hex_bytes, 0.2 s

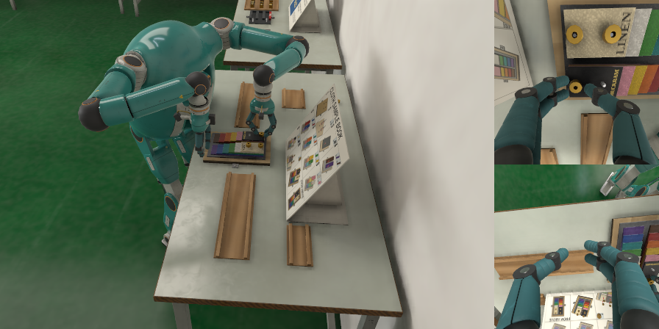R -136 815 1059, 1 100 0, 11 0 99, 23, tips 0 -21 145, 12 19 146, -12 20 147. L 62 899 1277, 0 100 0, -99 0 13, 22, tips 0 20 145, 12 -19 147, -12 -19 146. Base. Camera 1813, 1 64 77, 100 -1 0

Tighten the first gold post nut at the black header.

800800800800800800CF48008008008008008008008008008098018007FC804312D21800800800800800800800800800800800800
